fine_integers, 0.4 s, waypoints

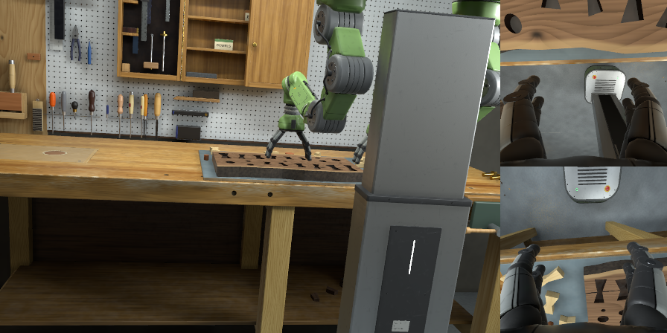R 383 -76 987, 0 0 -100, 0 100 0, 126, tips 18 -74 147, 18 74 147, -18 74 147, -18 -74 147. L 387 249 987, 0 0 -100, 0 -100 0, 126, tips 18 74 147, 18 -74 147, -18 -74 147, -18 74 147. Base. Camera -1315 554 1315, 97 -10 -22, -8 -99 8
38259,-7569,98683,12,-31398,21,12610,1842,-7383,14668,1842,7363,14674,-1842,7363,14674,-1842,-7364,14674,38691,24943,98673,-31411,11,29,12610,1842,7401,14657,1842,-7409,14653,-1842,-7409,14653,-1842,7409,14653,0,0,0

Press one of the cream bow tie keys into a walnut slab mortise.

38209,-7494,98711,14,-31420,10,12610,1842,-7381,14669,1842,7362,14675,-1842,7362,14675,-1842,-7362,14675,38642,25019,98675,-31407,7,-10,12610,1842,7402,14656,1842,-7410,14652,-1842,-7410,14652,-1842,7410,14652,7385,4327,357
